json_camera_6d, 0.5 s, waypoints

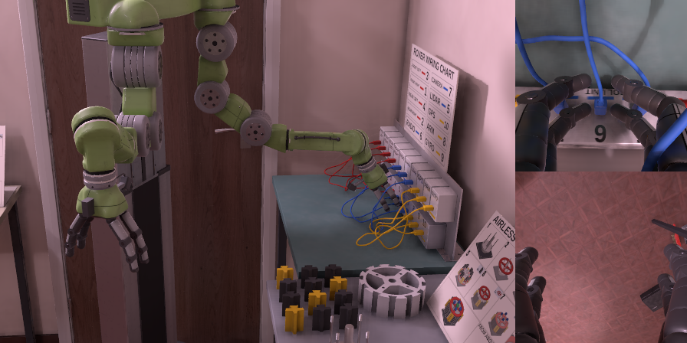R -296 162 1281, -1 93 37, 92 15 -35, 126, tips 18 -74 147, 18 74 147, -18 74 147, -18 -74 147. L 431 103 2127, 52 77 36, -9 -37 93, 20, tips 18 18 147, 18 -18 147, -18 -19 146, -18 19 146. Base. Camera 918, 1 -93 -37
{"right": {"position": [-0.296, 0.162, 1.281], "rotation": [0.383, -0.337, 0.860, 0.924, 0.149, -0.353], "gripper": 0.126, "thumb": [0.018, -0.074, 0.147], "index": [0.018, 0.074, 0.147], "middle": [-0.018, 0.074, 0.147], "ring": [-0.018, -0.074, 0.147]}, "left": {"position": [0.431, 0.103, 2.127], "rotation": [-0.848, 0.516, 0.123, -0.089, -0.367, 0.926], "gripper": 0.020, "thumb": [0.018, 0.018, 0.147], "index": [0.018, -0.018, 0.147], "middle": [-0.018, -0.019, 0.146], "ring": [-0.018, 0.019, 0.146]}, "base": [0.000, 0.000, 0.000]}

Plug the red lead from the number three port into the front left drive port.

{"right": {"position": [-0.296, 0.162, 1.281], "rotation": [0.383, -0.337, 0.860, 0.924, 0.150, -0.352], "gripper": 0.126, "thumb": [0.018, -0.074, 0.147], "index": [0.018, 0.074, 0.147], "middle": [-0.018, 0.074, 0.147], "ring": [-0.018, -0.074, 0.147]}, "left": {"position": [0.408, 0.058, 2.108], "rotation": [-0.873, 0.452, 0.180, 0.004, -0.364, 0.931], "gripper": 0.020, "thumb": [0.018, 0.018, 0.147], "index": [0.018, -0.018, 0.146], "middle": [-0.018, -0.018, 0.146], "ring": [-0.018, 0.018, 0.146]}, "base": [0.000, 0.000, 0.000]}
